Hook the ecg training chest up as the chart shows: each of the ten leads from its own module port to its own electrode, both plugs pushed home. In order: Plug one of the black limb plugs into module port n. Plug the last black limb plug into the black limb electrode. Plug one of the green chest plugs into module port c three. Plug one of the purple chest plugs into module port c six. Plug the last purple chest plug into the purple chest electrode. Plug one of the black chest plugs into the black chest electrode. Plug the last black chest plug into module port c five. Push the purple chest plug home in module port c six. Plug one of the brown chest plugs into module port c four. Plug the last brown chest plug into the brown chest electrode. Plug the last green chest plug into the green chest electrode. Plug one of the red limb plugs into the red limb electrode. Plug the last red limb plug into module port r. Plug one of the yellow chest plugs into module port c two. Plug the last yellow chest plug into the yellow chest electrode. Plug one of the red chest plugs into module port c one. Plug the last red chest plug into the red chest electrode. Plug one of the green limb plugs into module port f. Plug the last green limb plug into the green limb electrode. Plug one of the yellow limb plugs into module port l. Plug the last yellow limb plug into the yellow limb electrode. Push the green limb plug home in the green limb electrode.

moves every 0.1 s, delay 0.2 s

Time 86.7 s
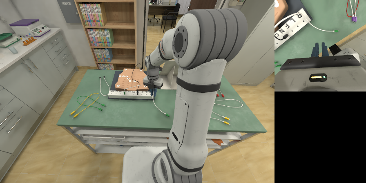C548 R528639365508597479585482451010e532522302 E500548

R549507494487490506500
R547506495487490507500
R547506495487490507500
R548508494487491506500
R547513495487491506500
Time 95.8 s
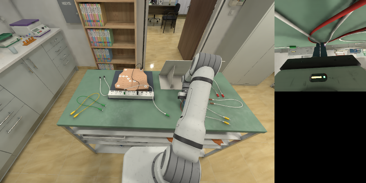C548 R586670354488556418599500486003e572565345 E500548

R485498499499500500500
R486501499
R488503499
R491504499
R494504499
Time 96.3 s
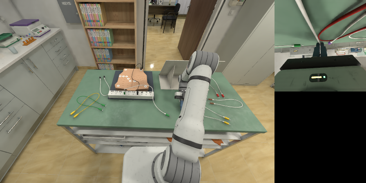C548 R579669353489555417599499486003e568563345 E500548

R498503500
R500501500
hold
hold
hold
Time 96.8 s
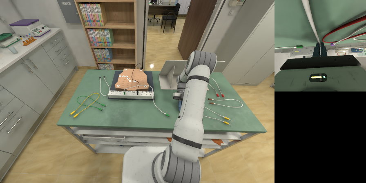C548 R577670353489555417599499486003e566564346 E500548

R500500500500500500523
hold
hold
hold
hold
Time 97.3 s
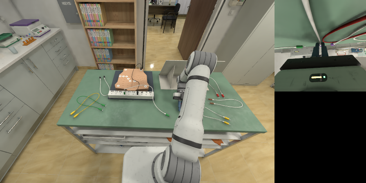C548 R577670353489555417599499486012e566564346 E500548

hold
R500499499
R500496496
R499492492
R499491486
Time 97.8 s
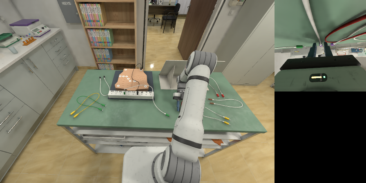C548 R577670353489555417599499486026e566564346 E500548

R500492481
R500495482
R499498486
R498500493
R499500498
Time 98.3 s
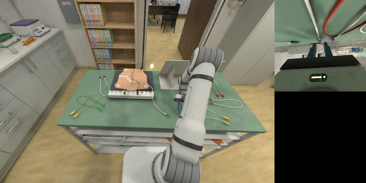C548 R577667345489555417599499486026e566558342 E500548

hold
hold
R500504500
R499509500
R498511500
R498510500501500500500
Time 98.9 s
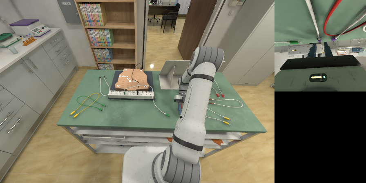C548 R576667344489555417599499486026e566557341 E500548

R499506500
hold
hold
R500502500500500500474
hold
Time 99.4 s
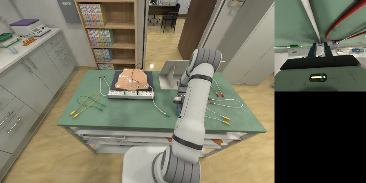C548 R576671344489555417599499486026e567559343 E500548

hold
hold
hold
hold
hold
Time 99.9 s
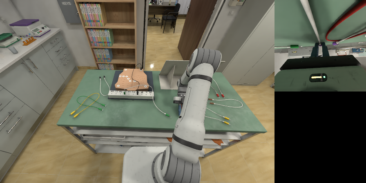C548 R576671344489555417599499486011e567559343 E500548

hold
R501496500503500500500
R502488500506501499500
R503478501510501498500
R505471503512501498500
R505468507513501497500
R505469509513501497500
